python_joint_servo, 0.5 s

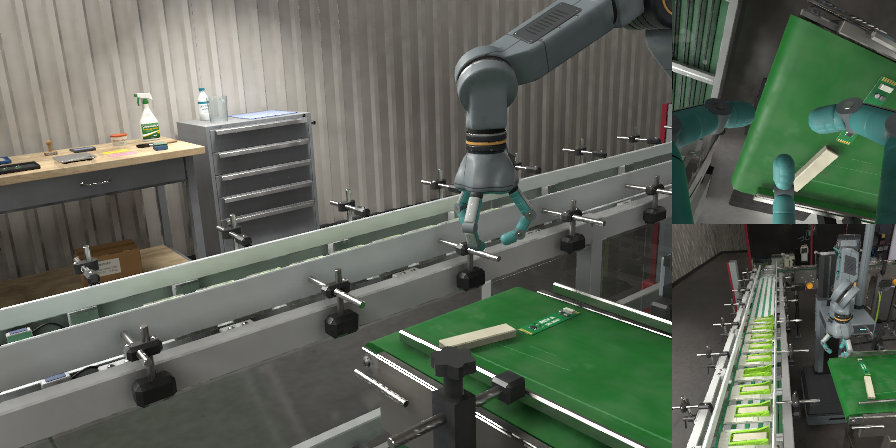R joints 16 36 80 -21 75 -119, 594 -156 92, -1 0 -100, 14 99 0, 45, tips 0 -33 139, 25 14 133, -25 14 133. Torso joints 530. Camera 1296 512 409, -52 -81 -27, -83 55 -7
arm.servo_j([0.284, 0.629, 1.401, -0.372, 1.316, -2.079])
arm.gripper.move(0.045)
arm.move_thumb(0.000, -0.033, 0.139)
arm.move_index(0.025, 0.014, 0.133)
arm.move_middle(-0.025, 0.014, 0.133)
torso.move(0.530)

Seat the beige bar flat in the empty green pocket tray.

arm.servo_j([0.116, 0.909, 0.987, -0.427, 1.482, -1.914])
arm.gripper.move(0.051)
arm.move_thumb(0.000, -0.033, 0.135)
arm.move_index(0.029, 0.017, 0.134)
arm.move_middle(-0.029, 0.017, 0.134)
